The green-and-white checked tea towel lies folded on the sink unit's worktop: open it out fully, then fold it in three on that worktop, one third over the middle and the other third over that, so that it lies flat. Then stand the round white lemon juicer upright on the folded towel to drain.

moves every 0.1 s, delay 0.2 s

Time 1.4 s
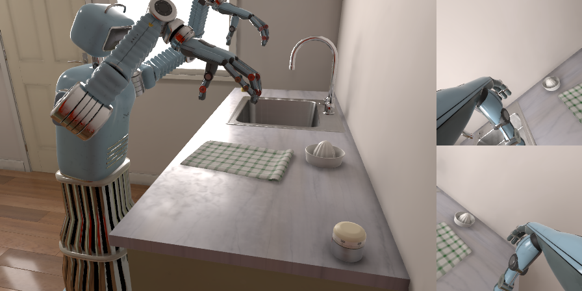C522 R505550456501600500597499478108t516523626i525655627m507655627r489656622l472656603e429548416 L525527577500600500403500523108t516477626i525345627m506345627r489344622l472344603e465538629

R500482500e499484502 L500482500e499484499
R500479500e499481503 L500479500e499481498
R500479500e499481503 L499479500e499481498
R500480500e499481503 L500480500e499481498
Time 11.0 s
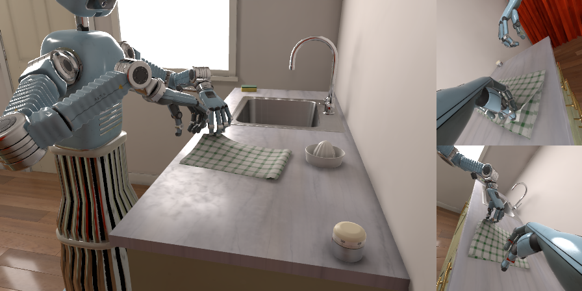C522 R475583482500600500573500569032t516566627i525613627m506614627r489614622l472617606e395565411 L494605542501600498459502591000t516423627i526408627m506407627r489410622l472407606e441578638

hold
L501498499
L506493489
L511487478501500500500
L517482467
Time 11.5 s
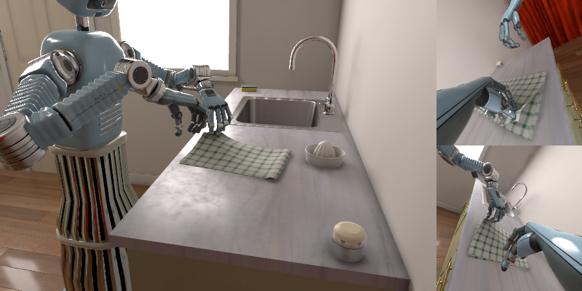C522 R475583482501600500573500569032t516566627i525613627m506614627r489614622l472617606e395565411 L494604541500600498459502591000t516423627i526408627m506407627r489410622l472407606e443578637

L522481460501500500500
L524489456
L525499455
L526508456
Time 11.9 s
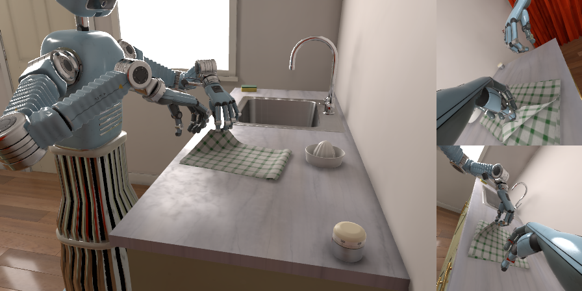C522 R475583482500600500573500569032t516566627i525613627m506614627r489614622l472617606e395565411 L503597526500600500459500591000t516423627i526408627m506407627r489410622l472407606e461578621

L525514459
L520515467
L514511476499500499500i498505499
L508506486t500496499i499499500m500498500r500494501l500495501
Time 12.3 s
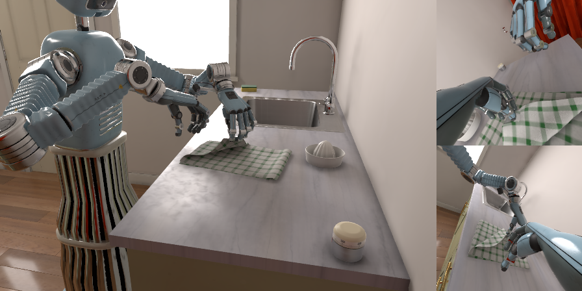C522 R475583482500600500573500569032t516566627i525613627m506614627r489614622l472617606e395565411 L514601507499600501460499592000t516423627i526408627m506407627r489410622l472407606e470580603

L504502493t500506500i501487500m501487500r500488501l499488502
L502501496t500512500i500479500m500481500r500483500l500483501
L502500496t500513500i500481500r500487500l501482499
L502500495m500490500r500488499l501489498
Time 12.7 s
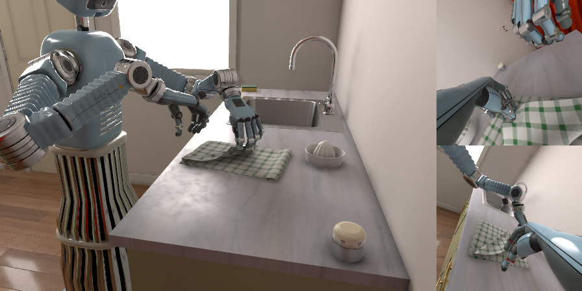C522 R475583482501600500573500569032t516566627i525613627m506614627r489614622l472617606e395565411 L517603501500600500460500592010t516426627i526401628m507399628r489401623l471398608e471580599

L502500495m500496500r500492499l501493498
L502499495l500497499
L501499496t501500498
L500500498t501499499
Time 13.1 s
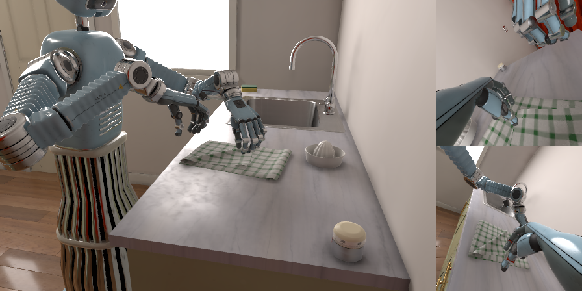C522 R475583482501600500573499569032t516566627i525613627m506614627r489614622l472617606e395565411 L518603499500600500460500591034t516437629i525386627m507386628r489386622l473383606e472580597

L500500499
hold
hold
R500500501500497501500t500498500i500501500m500501500r500501500l500501500 L503489508
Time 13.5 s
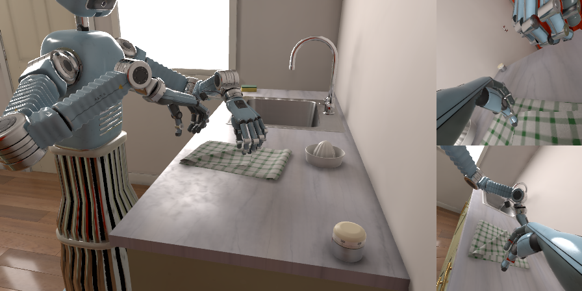C522 R475583482500600500573500569032t516566627i525613627m506614627r489614622l472617606e395565411 L518603498500600500460500592034t516436627i525386627m506386628r489385622l472382606e472580596

R501500503499494501500 L506477516
R502501508498492501500 L507471525
R502503513498492501500t499500500i500499500m500499500r500499500l500499500 L507470535500501500500
R504505521499495501500l500499500 L505479543
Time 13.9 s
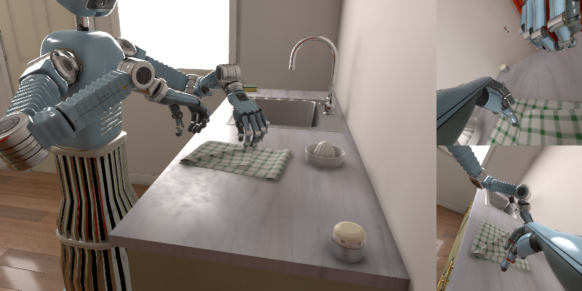C522 R475583483499600499567502574033t516565627i525614627m506614627r489615622l472617606e399565412 L521595504500600500460500591034t516436627i525386627m506386628r489385622l472382606e474576600

R506508527 L503489548500501501500
R506510530 L502497552501502501500
R506510532501501499500t501500500 L501500552
R506510532501502499500 L501502551500501500500
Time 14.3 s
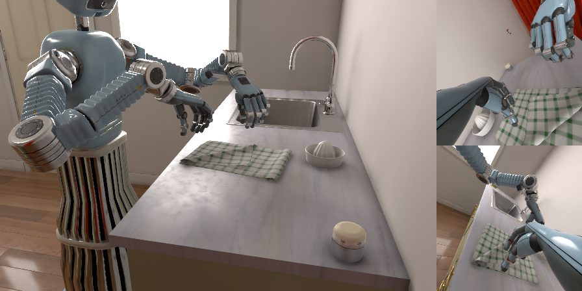C522 R478587494498600498564503577032t516565627i525613627m506613627r489614622l472617606e409568415 L523589525500600500461500592034t516436627i525386627m506386628r489385622l472382606e469572615

R506510532501502499500 L501502552500502500500
R507510532501502499500 L500502552
R507510532501502499500 L500502551501501501500
R506510532 L501503552501501501500
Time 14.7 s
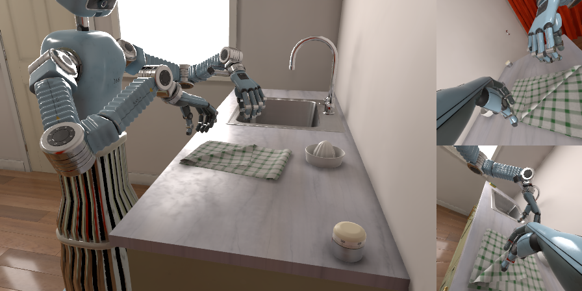C522 R481592509499600499566502575032t517565627i525613627m506613627r489614622l472617606e420575423 L523589548501600499464501593034t516436627i525386627m506386628r489385622l472382606e459570629

R506511531501501499500 L501503552501502501500
R506510531501502499500 L500502552
R506510530501502499500 L500502550501501501500
R505508525 L500502541
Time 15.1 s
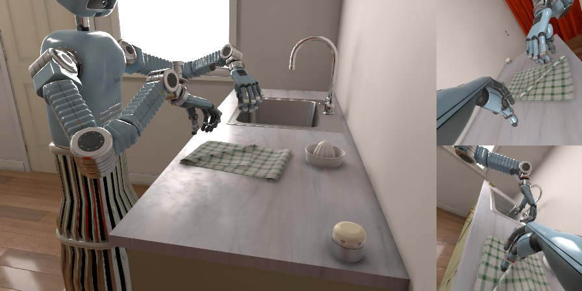C522 R484597523499600500568501574032t517565627i525613627m506613627r489614622l472617606e429581433 L523590571501600500465500594034t516436627i525386627m506386628r489385622l472382606e450568638

R503506518500501499500 L501502529500501500500
R501503508 L500501514
hold
L499500500
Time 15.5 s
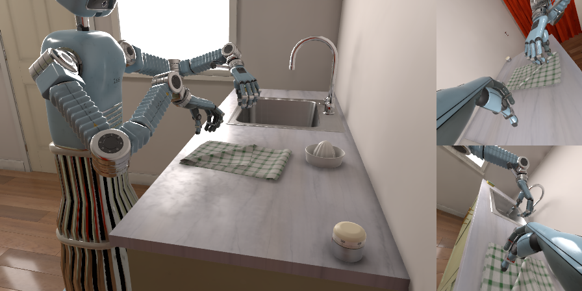C522 R486599531500600500569500572032t517565627i525613627m506613627r489614622l472617606e433584440 L524590584501600499467501594034t516436627i525386627m506386628r489385622l472382606e447566641

hold
R500500501
R502503504501504500500 L500500500
R505507507501508500500
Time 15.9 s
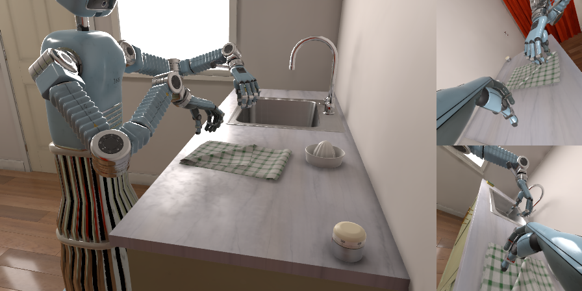C522 R486600531500600500569500572032t517565627i525613627m506613627r489614622l472617606e433584440 L524590584500600500467500594034t516436627i525386627m506386628r489385622l472382606e447566641

R507510510500512500500
R508511513500514499500
R509512514500515499500
R509513513500515499500
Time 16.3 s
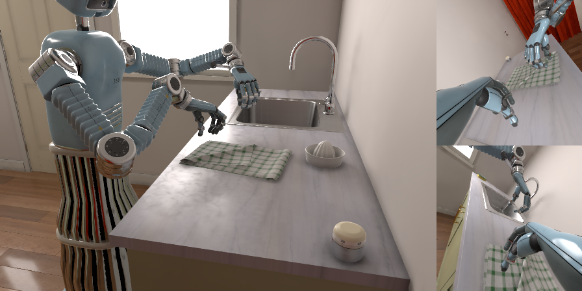C522 R489604536501600501580499560032t517565627i525613627m506613627r489614622l472617606e435589448 L524591584500600500467500594034t516436627i525386627m506386628r489385622l472382606e447566641

R508513512500514499500
R506514511500512499500
R503514507500507500500
R501513502500502500500
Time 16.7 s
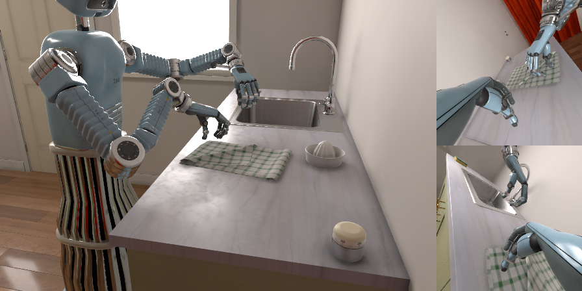C522 R493610541501600501591499541032t517565627i525613627m506613627r489614622l472617606e436596459 L524591584500600500467500594034t516436627i525386627m506386628r489385622l472382606e447566641

R500510500
R499507499
R500503500
R500501500
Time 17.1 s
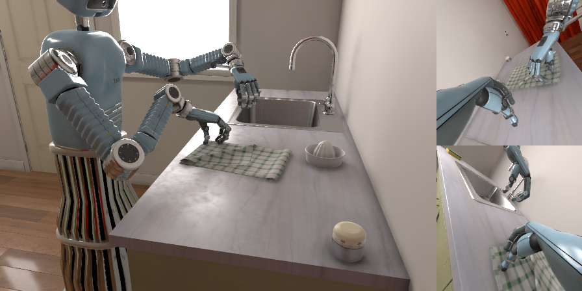C522 R493615542501600501592498539032t517565627i525613627m506613627r489614622l472617606e434598460 L524590584500600500467500594034t516436627i525386627m506386628r489385622l472382606e447566641

hold
Rt499500500i500501500
Rt499504501i500495500m500495500r500495500l500495500
Rt500505501
Rt500504501i500495500m500495500r500495500l500495500
Rt500506499i500495500m500495500r500495500l500495500
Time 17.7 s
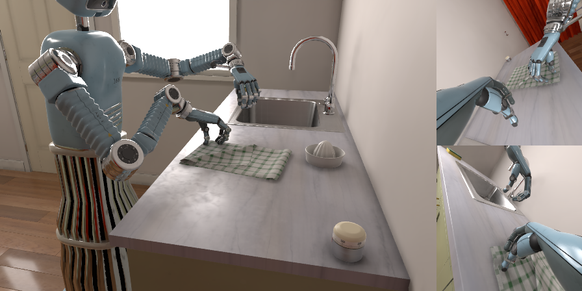C522 R493615542501600501592498539027t516567627i525611627m506611627r489611622l472614606e434598460 L524590584500600500467500594034t516436627i525386627m506386628r489385622l472382606e447566640

Ri500495500m500495500r500495500l500495500 L500500500
Ri500495500m500495500r500495500l500495500
Ri500495500m500495500r500495500l500495500
Ri500495500m500495500r500495500l500495500
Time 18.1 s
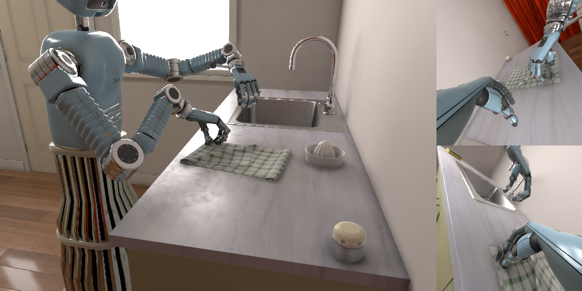C522 R493615542501600500592499539015t516573627i525605627m506604627r489605622l472607606e434598460 L524591584500600500467500594034t516436627i525386627m506386628r489385622l472382606e447566640

Rt500506499i500495500m500495500r500495500l500495500
Ri500495500m500495500r500495500l500495500
Ri500495500m500495500r500495500l500495500
Rt500498500i500495500m500495500r500495500l501494500
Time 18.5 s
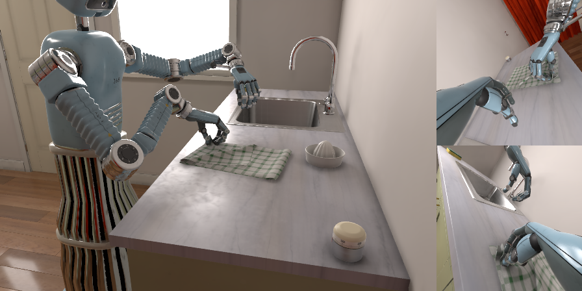C522 R493614542501600500592499539006t516577626i525599627m506598627r489599622l472601606e434598460 L524591584500600500467500594034t516436627i525386627m506386628r489385622l472382606e447566640

Ri500495500m500495500r500495500l501494500
Rt501504499i500494500m500495500r500495500
Rt501504500l500498500
Rt501503500i499496500
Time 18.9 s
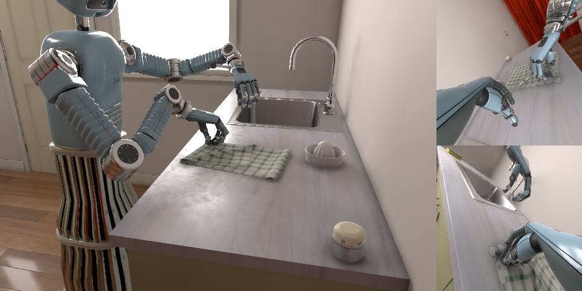C522 R493615542501600500592499539000t516577626i525594627m506592627r489592622l473594606e434598460 L524591584500600500467500594034t516436627i525386627m506386628r489385622l472382606e447566640

Rt501503499i499496499m500497499
Rt501507498i498494499m500496499
Rt501509497i498494498
hold
Rm499496498
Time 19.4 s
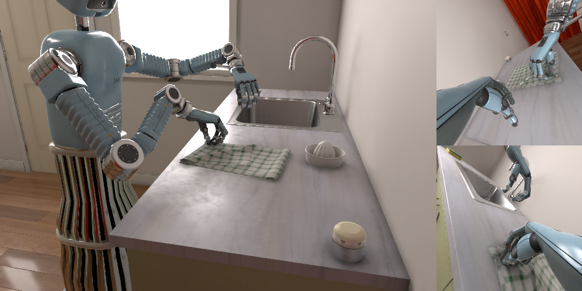C522 R493614542501600500592499539000t516577627i525591628m507591628r489590622l473593606e434598460 L524591584500600500467500594034t516436627i525386627m506386628r489385622l472382606e447566640

Rt501509497
hold
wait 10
R500496500
R500490500
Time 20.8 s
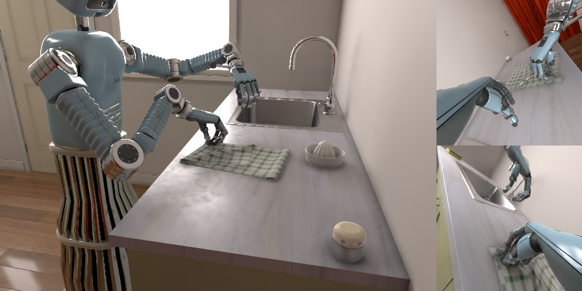C522 R493614542501600500592499539000t515578627i525591628m506591628r489590622l473593606e434598460 L524591584500600500467500594034t516436627i525386627m506386628r489385622l472382606e447566640

R500483500
R499480500
R500483500
R500488500
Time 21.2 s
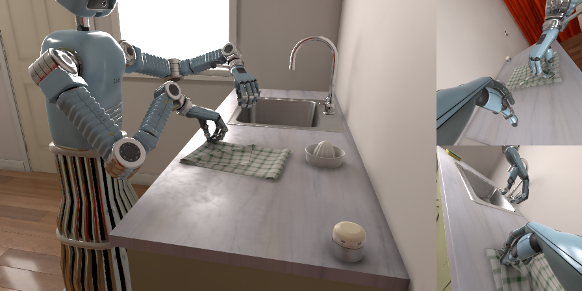C522 R493609542501600501592498539000t515578627i525591628m506591628r489590622l473593606e437595461 L524591584500600500467500594034t516436627i525386627m506386628r489385622l472382606e447566640

R500493499
hold
hold
hold
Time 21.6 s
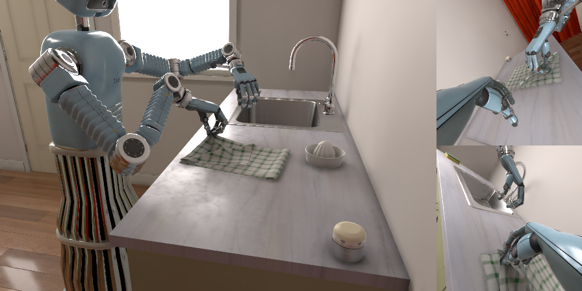C522 R493605542501600501592499539000t515578627i525591628m506591628r489590622l473593606e438594461 L524591584500600500467500594034t516436627i525386627m506386628r489385622l472382606e447566640

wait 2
R500498499 L499500499
R500492492500497501500 L495499495
R501485484499494501500 L489497490
R502478476499491502500 L484496484501499500500
R502473470499490502500 L482496481
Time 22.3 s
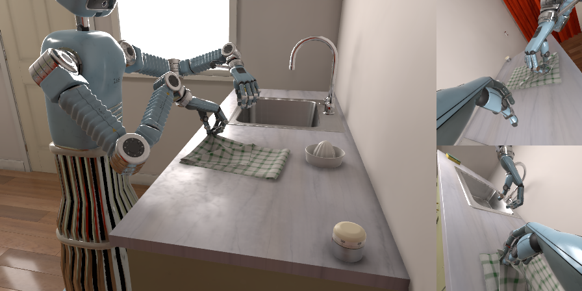C522 R493603539500600500591499542000t515578627i525591628m506591628r489590622l473593606e439592458 L522590583500600500467500594034t516436627i525386627m506386628r489385622l472382606e446566641

R501474467499491502500 L482498481500499500500
R500477465499492502500 L482501482499498500500
R498479463500493501500 L482504483499497500500
R495482461500495500500 L483507483499497501500
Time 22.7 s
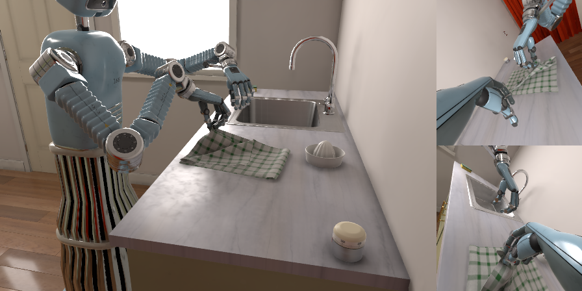C522 R494592526498600498584503555000t515578627i525591628m506591628r489590622l473593606e438583444 L514589575501600501465499594034t516436627i525386627m506386628r489385622l472382606e442567644

R494485460500497500500 L484508484499497500500
R494487460500497500500 L484509484499497500500
R494488460 L484510484499497500500
R494488460500498500500 L485510485499496500500
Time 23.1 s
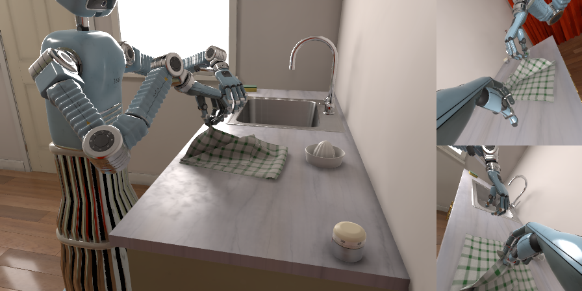C522 R492584508498600499579502561000t515578627i525591628m506591628r489590622l473593606e429578431 L507592567501600500460500592034t516436627i525386627m506386628r489385622l472382606e437569645

R494487460500497500500 L485511485499496500500
R494487462 L485510485500497500500
R495490469500499501500 L487508488500497500500
R496494478500498501500 L491505492
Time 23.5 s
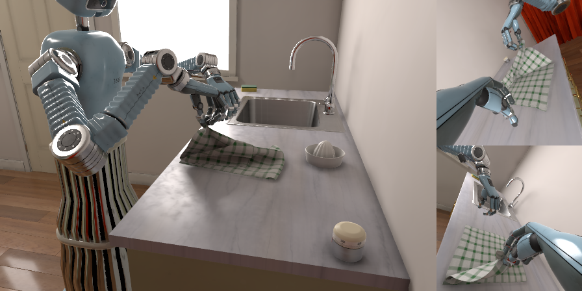C522 R489578491499600499577501564000t515578627i525591628m506591628r489590622l473593606e417574421 L500597560500600499454501589034t516436627i525386627m506386628r489385622l472382606e434572645

R498497489 L496503496
hold
R500500499499501500500
hold
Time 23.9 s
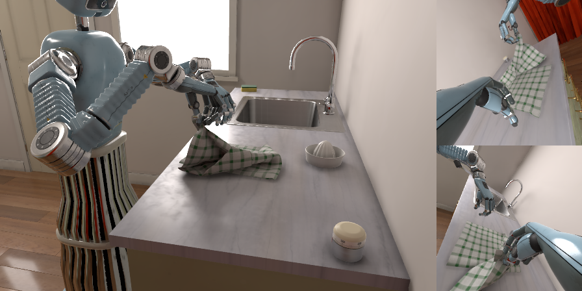C522 R488576483498600499575502566000t515578627i525591628m506591628r489590622l473593606e414572419 L497599557501600499453501588034t516436627i525386627m506386628r489385622l472382606e433573645

hold
hold
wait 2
L499501499500499500500
L496507490500497500500e499511496
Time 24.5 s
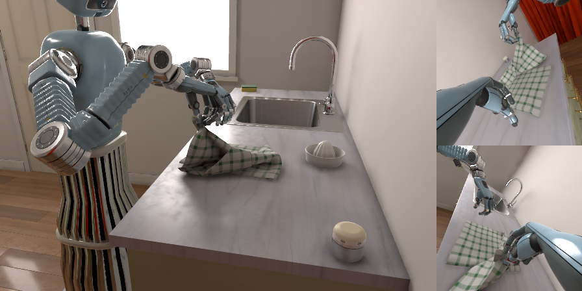C522 R488576482499600499576502565000t515578627i525591628m506591628r489590622l473593606e414572419 L497599557501600499453501588034t516436627i525386627m506386628r489385622l472382606e433573645

L492515480500494500500
R500500500 L489522472500492499500
L488525470500492499500
L492521480499495500500
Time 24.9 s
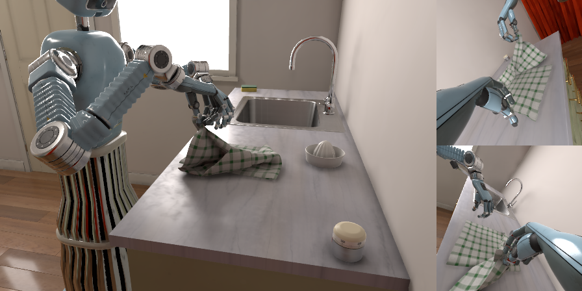C522 R488576482498600499576502565000t515578627i525591628m506591628r489590622l473593606e414572419 L495604551500600499447501585034t516436627i525386627m506386628r489385622l472382606e433580641

L496516492499498500500
L498512499
L500508500
L500504500
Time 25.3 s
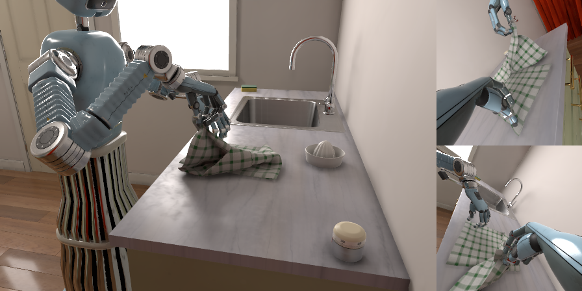C522 R488576483499600499576502565000t515578627i525591628m506591628r489590622l473593606e414572419 L492613544501600499441501581034t516436627i525386627m506386628r489385622l472382606e432587637

hold
hold
hold
Lt500496499i500505500m500505500r500505500l500505500
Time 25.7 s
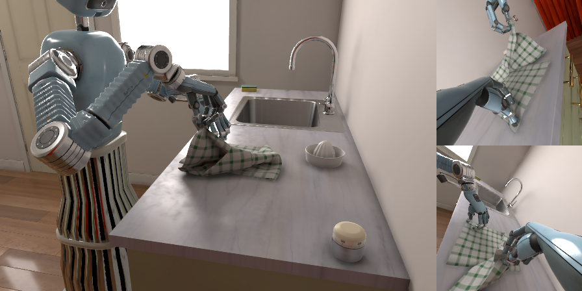C522 R488576483499600499576502565000t515578627i525591628m506591628r489590622l473593606e414572419 L492615544501600498441502581034t516436627i525386627m506386628r489385622l472382606e431587637

hold
Li500505500m500505500r500505500l500505500
Lt500496502i500505500m500505500r500505500l500505500
Lt500496500i500506500m500505500r500505500l500505500
Lt500495500i499506500m500505500r500505500l500505500
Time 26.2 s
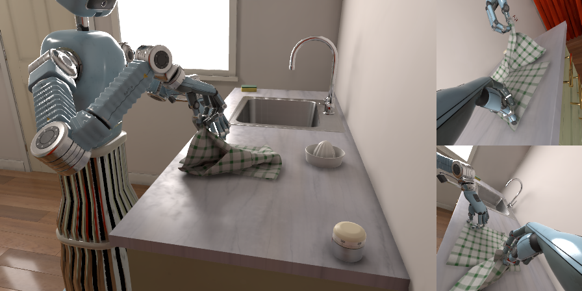C522 R488576483498600499576502565000t515578627i525591628m506591628r489590622l473593606e414572419 L492615544501600499441502581023t516432627i525392628m506392628r489391622l472389606e431587637

Lt500496499i499506500m500505500r500505500l500505500
Lt500497499i500506500m500505500r500505500l500505500
Li500505500m500505500r500505500l500505500
Lt500495500i500505500m500505500r500505500l500505500
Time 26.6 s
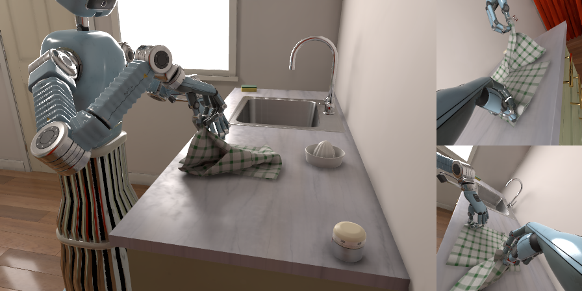C522 R488576483499600499576502565000t515578627i525591628m506591628r489590622l473593606e414572419 L492615544501600499441502581010t517426627i525400628m506398628r489398622l472395606e431587637

Lt500494500i500505500m500505500r500505500l500505500
Lt500495500i500505500m500505500r500505500l500505500
Lt500501500i500505500m500505500r500505500l500505500
Lt500497499i500506499m500506499r500505500l500505500
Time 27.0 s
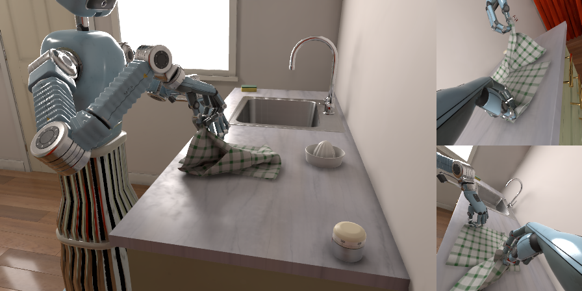C522 R488576483499600499576502565000t515578627i525591628m506591628r489590622l473593606e414572419 L492615544501600499441502581001t516422627i525405628m507404628r489404622l472402606e431587637

Lm500506499r500504500
L500501500t500493498i499502499m500501499
Lt500490497i498503499m499502499
Lt500488496i498505498m499503498
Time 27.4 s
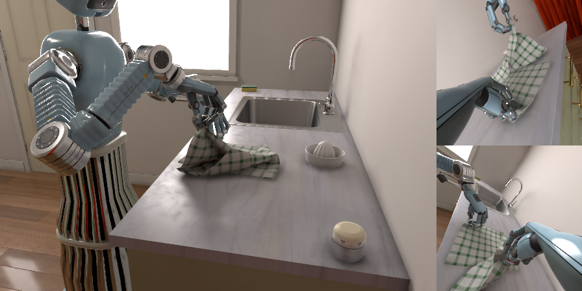C522 R488576483499600499576502565000t515578627i525591628m506591628r489590622l473593606e414572419 L492615544501600498441502581000t516423627i526408628m507406628r489410622l472407606e431587637

hold
hold
Lm500505498
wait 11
L500498500
L500493500
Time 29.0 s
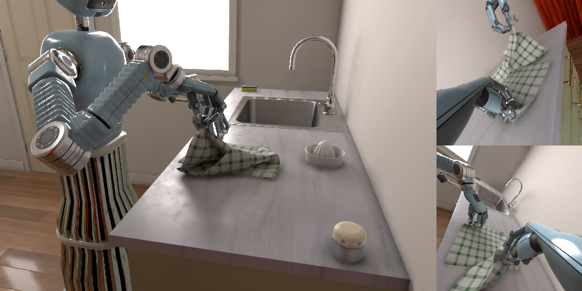C522 R488576483499600499576502565000t515578627i525591628m506591628r489590622l473593606e414572419 L492615544501600498441502581000t516421626i525407628m506404628r489410622l472407606e431587637

L500486500
L500481500
L500481500
L500485500
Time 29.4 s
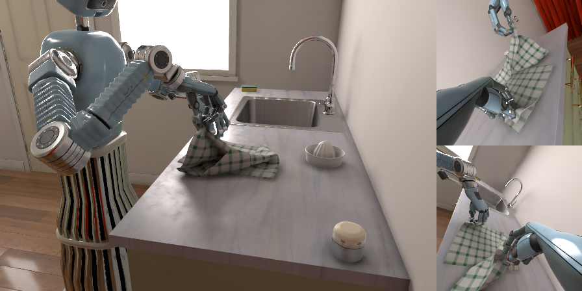C522 R488576483499600499576502565000t515578627i525591628m506591628r489590622l473593606e414572419 L492609544501600498441502581000t516421626i525407628m506404628r489410622l472407606e434585638

L499491500
hold
hold
L500500500
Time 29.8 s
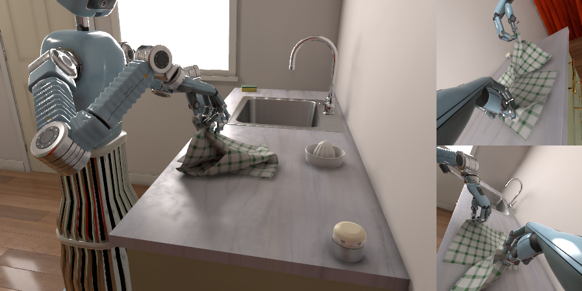C522 R488576483498600499576502565000t515578627i525591628m506591628r489590622l473593606e414572419 L492605544501600499441502581000t516421626i525407628m506404628r489410622l472407606e436583638

hold
R499497495 L502494504
R497494485501500498500 L507484511500501499500
R495491475503500497500 L512474519499502499500e501481511
R494489467503501497500e477503493 L515466525499503500500e501476513
R494487463503502496500 L517462528499503500500e502474513
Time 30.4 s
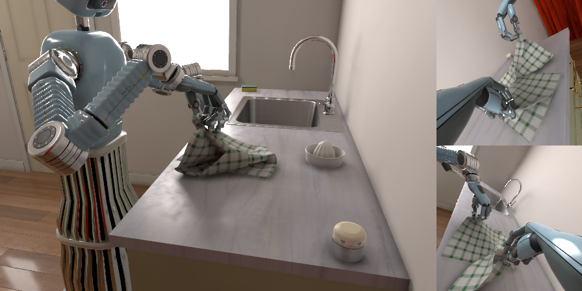C522 R487574478500600500576500565000t515578627i525591628m506591628r489590622l473593606e409572417 L494600547502600498442502582000t516421626i525407628m506404628r489410622l472407606e436578641

R494487463503501496500 L518461529499503499500e502476510
R494487462503501496500 L517461529499503499500
R494487462503501496500 L518460529499503499500
R493486463503501497500 L517460528499502499500
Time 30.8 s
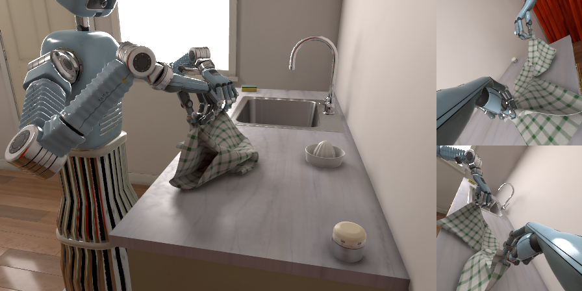C522 R484568462507600505577491564000t515578627i525591628m506591628r489590622l473593606e399573415 L502583560503600496446505584000t516421626i525407628m506404628r489410622l472407606e437567646

R493483464503501497500 L516459528499502499500
R491478469503502496500 L512456525498502499500
R490470478503502495500 L505453520496502498500
R488461487503501496500 L497451515495501496500
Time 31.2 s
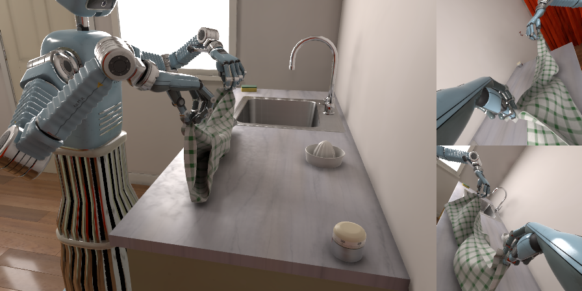C522 R482561446513599511577483562000t515578627i525590628m506591628r489590622l473593606e393572413 L509565572504600493450508586000t516421626i525407628m506404628r489410622l472407606e440559647

R486454495504500496500 L490451510493500496500
R485452501504500495500 L487451506492500496500
R485451502503501495500 L486451505493500496500
R485450502504501496500 L486451505493500496500
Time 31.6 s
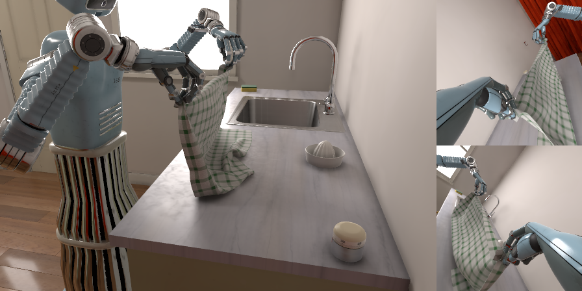C522 R476543442521596516576473559000t515578627i525590628m506591628r489590622l473593606e394565411 L507543577509598483452520586000t516421626i525407628m507404628r489410622l472407606e441554647

R485450502504500496500 L485451504492501496500
R483452503504500495500 L483453505492501496500
R478455505504501495500 L479455506493500496500
R473464506503500496500 L473463507494501497500
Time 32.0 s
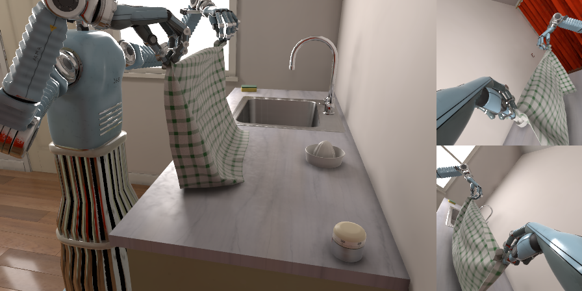C522 R470520443528594521574465557000t515578627i525590628m506591628r489590622l473593606e395554408 L501520579516594471455533583000t516421626i525407628m507404628r489410622l472407606e442548648

R470476506502499497500 L469476507
R469488507 L469488507499501499500
R467496507 L468496507500502500500
R466499507501499500500 L467499507501502501500
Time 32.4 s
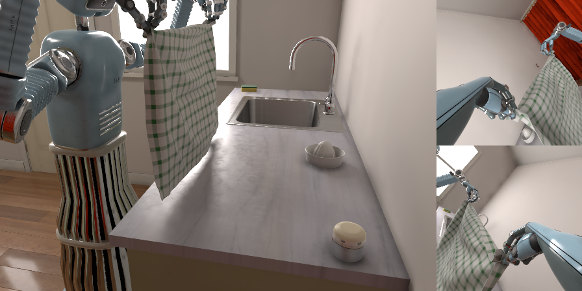C522 R458506446533591525572458555000t515578627i525590628m506591628r489590622l473593606e392550407 L489506582519591465457540581000t516421626i525407628m507404628r489410622l472407606e440546649

R466500507 L466500508
R470501507500499500500 L470501507502501502500
R477501505 L478501505
R487501503 L487501503501501501500
